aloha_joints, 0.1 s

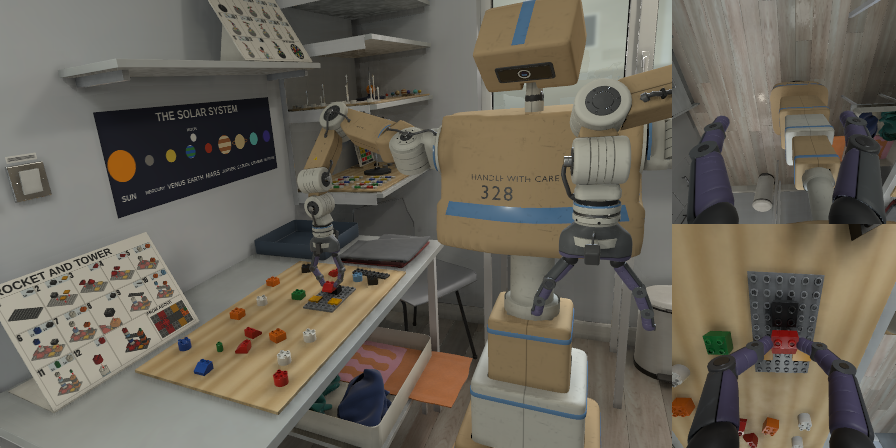R joints 56 124 -103 125 -44 -6 -6, 47 -551 62, 0 1 -100, -3 100 1, 25, tips 0 -21 147, 0 22 147. L joints 120 9 -110 94 -73 27 -96, 391 120 234, 0 0 -100, 0 -100 0, 126, tips 0 75 146, 0 -74 147. Torso joints 505. Base. Camera 1113 109 591, -83 -48 -27, -47 87 -10
[2.091, 0.164, -1.916, 1.640, -1.279, 0.474, -1.682, 1.00, 0.000, 0.075, 0.146, 0.000, -0.074, 0.147, 0.973, 2.157, -1.790, 2.179, -0.767, -0.097, -0.096, 0.20, 0.000, -0.021, 0.147, 0.000, 0.022, 0.147, 0.505, 0.000, 0.000, 0.000]

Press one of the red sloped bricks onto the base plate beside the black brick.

[2.091, 0.164, -1.916, 1.640, -1.279, 0.474, -1.682, 1.00, 0.000, 0.075, 0.146, 0.000, -0.074, 0.147, 0.977, 2.113, -1.835, 2.154, -0.739, -0.129, -0.094, 0.08, 0.000, -0.001, 0.139, 0.000, -0.009, 0.133, 0.505, 0.000, 0.000, 0.000]
